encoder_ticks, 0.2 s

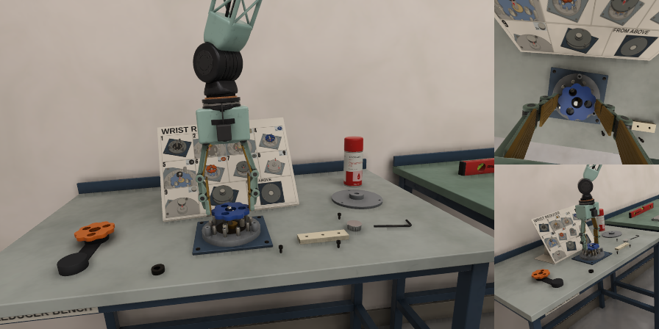R joints 44 38 112 0 30 -134, 546 -492 89, 0 0 -100, -100 0 0, 96. Torso joints 153. Base. Camera 548 222 367, -7 -97 -25, -99 9 -6
2545,2485,3318,2051,2389,522,96,153,0,0,2048

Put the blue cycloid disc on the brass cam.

2545,2488,3319,2051,2384,522,86,153,0,0,2048
